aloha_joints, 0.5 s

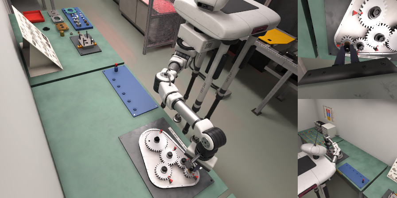R joints -27 99 -85 58 -85 100 -114, 600 543 85, 1 -1 -100, 34 -94 1, 16. Torso joints 573. Base. Camera 1021 680 832, -45 -53 -72, -84 53 13
[-0.472, 1.734, -1.480, 1.020, -1.489, 1.738, -1.986, 0.15, 0.573, 0.000, 0.000, 0.000]

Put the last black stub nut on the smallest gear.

[-0.474, 1.729, -1.482, 1.012, -1.489, 1.735, -1.994, 0.00, 0.573, 0.000, 0.000, 0.000]
